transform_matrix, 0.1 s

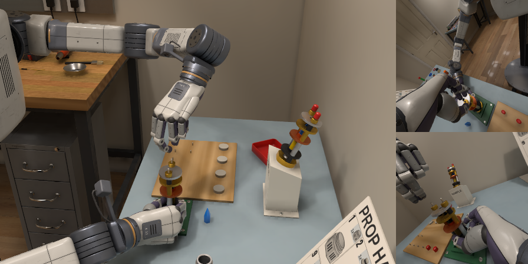R 539 -107 864, 5 93 -36, 99 -1 12, 7, tips 22 31 124, 17 63 125, 6 43 72, -10 40 64, -21 39 58. L 535 -65 997, -1 -2 -100, 54 84 -2, 13, tips 15 -33 123, 23 -61 124, 6 -61 124, -10 -40 64, -21 -39 58. Base. Camera 677 -840 1475, -9 86 -50, 99 11 1
right matrix: -0.109 0.993 0.052 0.539 0.361 -0.009 0.933 -0.107 0.926 0.120 -0.357 0.864; gripper: 0.007; thumb: 0.022 0.031 0.124; index: 0.017 0.063 0.125; middle: 0.006 0.043 0.072; ring: -0.010 0.040 0.064; little: -0.021 0.039 0.058
left matrix: -0.842 0.540 -0.010 0.535 0.540 0.841 -0.022 -0.065 -0.004 -0.024 -1.000 0.997; gripper: 0.013; thumb: 0.015 -0.033 0.123; index: 0.023 -0.061 0.124; middle: 0.006 -0.061 0.124; ring: -0.010 -0.040 0.064; little: -0.021 -0.039 0.058
base: 0.000 0.000 0.000

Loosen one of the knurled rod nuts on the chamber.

right matrix: -0.094 0.995 0.043 0.539 0.375 -0.005 0.927 -0.106 0.922 0.103 -0.373 0.851; gripper: 0.008; thumb: 0.015 0.030 0.124; index: 0.015 0.063 0.125
left matrix: -0.675 0.737 -0.016 0.541 0.737 0.675 -0.019 -0.076 -0.003 -0.024 -1.000 0.993; gripper: 0.019; thumb: 0.015 -0.028 0.124; index: 0.024 -0.064 0.125; middle: 0.006 -0.065 0.125; ring: -0.010 -0.040 0.066; little: -0.021 -0.039 0.060
